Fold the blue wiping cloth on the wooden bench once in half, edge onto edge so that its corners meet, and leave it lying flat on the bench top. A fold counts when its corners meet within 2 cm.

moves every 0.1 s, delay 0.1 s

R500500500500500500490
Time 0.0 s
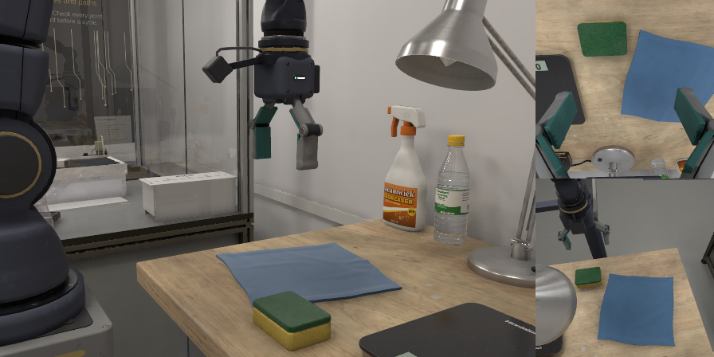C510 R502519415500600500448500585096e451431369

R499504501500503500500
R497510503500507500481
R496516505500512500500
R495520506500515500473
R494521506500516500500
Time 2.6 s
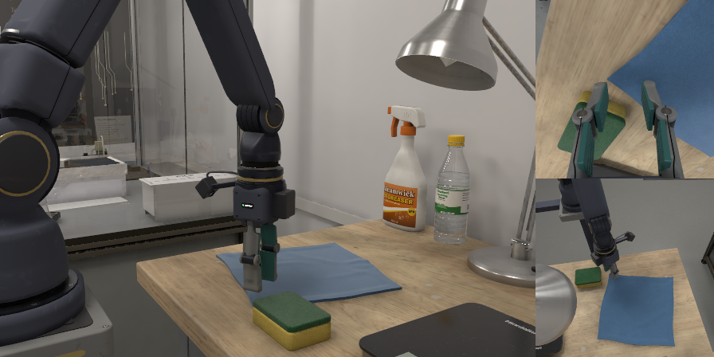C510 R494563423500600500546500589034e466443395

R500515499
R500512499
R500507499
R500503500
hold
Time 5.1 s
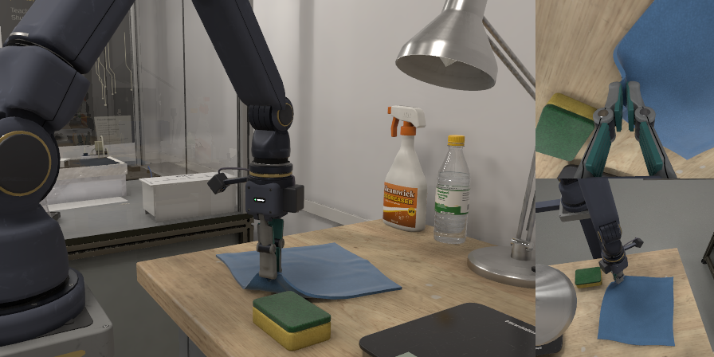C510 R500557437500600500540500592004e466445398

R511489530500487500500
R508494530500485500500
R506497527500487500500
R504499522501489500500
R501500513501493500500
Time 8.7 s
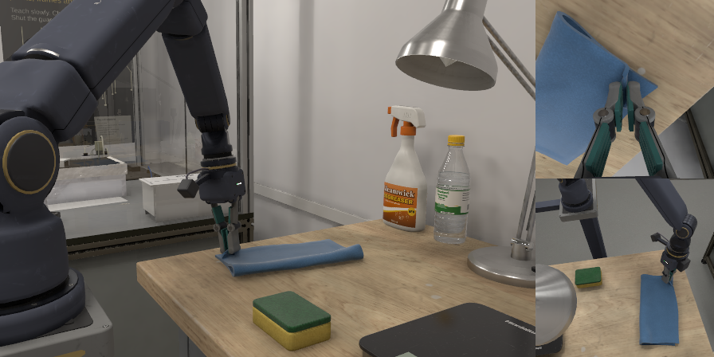C510 R479564471513599494412514546004e461460418

hold
hold
hold
R496501502501500502500
R489502506502501505500
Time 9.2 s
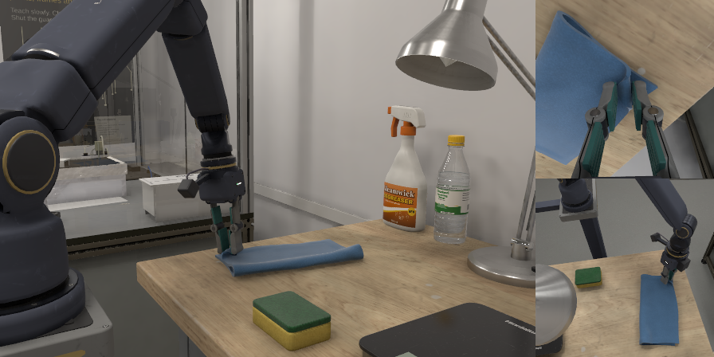C510 R479564471512599494412514546016e462460418

R484502509503501507500
R481502510504500508500
R483502510504500507500
R485502508
R490504505
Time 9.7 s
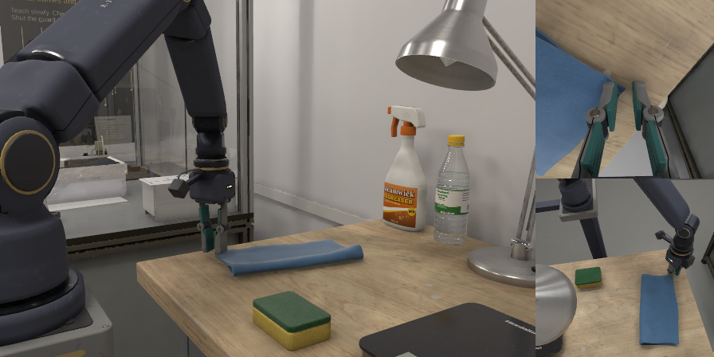C510 R470566476500600500412500547016e463462418

R495507502
R498507501
hold
R498497501
R497486501
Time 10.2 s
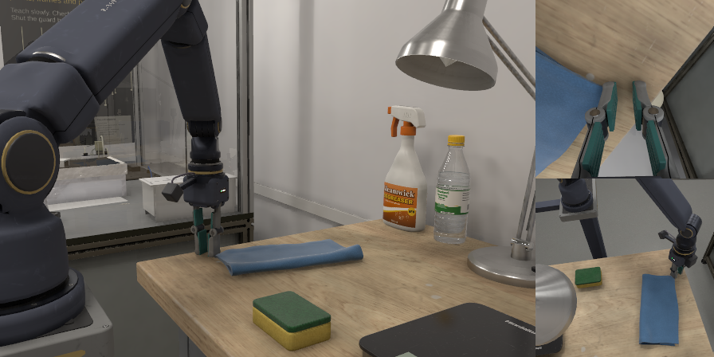C510 R468567477500600500412500547016e462463419

R497473501500503500527
R498461499500510500500
R501456497500515500540
R504456493500518500540
R507456490499518500540
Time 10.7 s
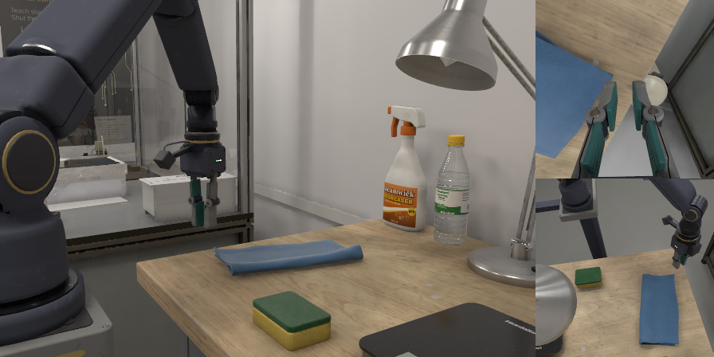C510 R468549476500600500421500561016e459452411

R509456488499518500540
R509461488500516501540
R508468489500513500540
R506479492499509500540
R502491496499504500540
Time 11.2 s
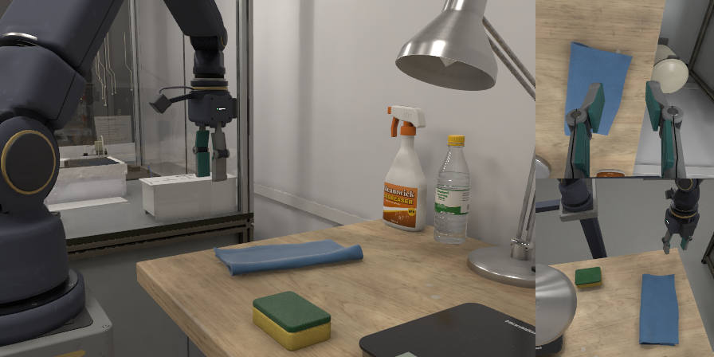C510 R472527469500600500443500582057e456444402

R501499499500501500539
hold
hold
hold
hold
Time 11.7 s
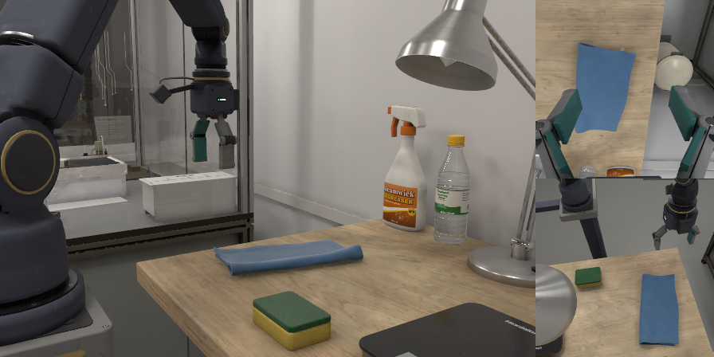C510 R472527469500600500444500583095e456444401

hold
hold
hold
hold
hold
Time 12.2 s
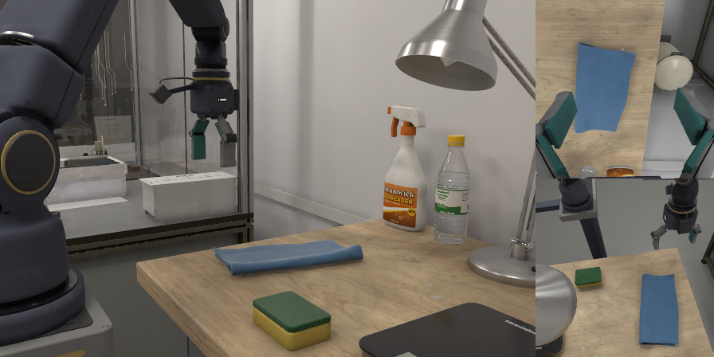C510 R472527469500600500444500583096e456444401

hold
hold
hold
hold
hold
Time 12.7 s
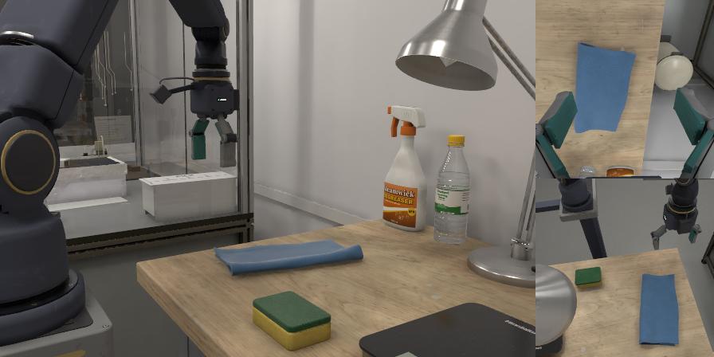C510 R472527469500600500444500583096e456444401

done
